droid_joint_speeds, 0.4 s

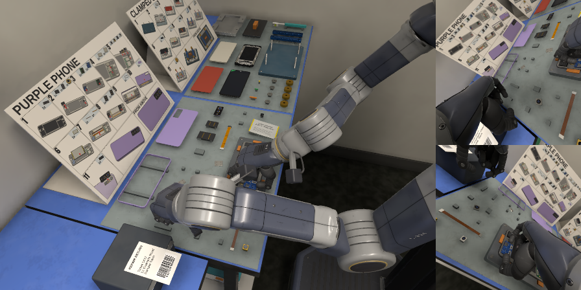R joints 2 32 -72 93 -7 -89 69, 430 63 19, 5 0 -100, 100 2 5, 15, tips 17 25 107, 18 67 108, 6 45 64, -10 41 58, -21 41 52. L joints 2 27 17 91 20 -92 -46, 530 232 67, 1 0 -100, -84 54 0, 15, tips 17 -26 106, 17 -68 108, 7 -44 74, -10 -40 66, -22 -39 59. Torso joints 580. Base. Camera 346 537 636, 23 -67 -71, -95 -30 -3

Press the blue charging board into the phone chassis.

[0.00, 0.00, 0.00, 0.00, 0.00, 0.00, 0.00, 0.75, -0.003, -0.011, 0.000, -0.002, 0.011, -0.001, 0.000, 0.000, 0.000, 0.000, 0.000, 0.000, 0.000, 0.000, 0.000, 0.00, 0.00, 0.00, 0.00, 0.00, 0.00, 0.00, 0.84, 0.000, 0.000, 0.000, 0.000, 0.000, 0.000, 0.000, 0.000, 0.000, 0.000, 0.000, 0.000, 0.000, 0.000, 0.000, 0.000, 0.000, 0.000, 0.000]
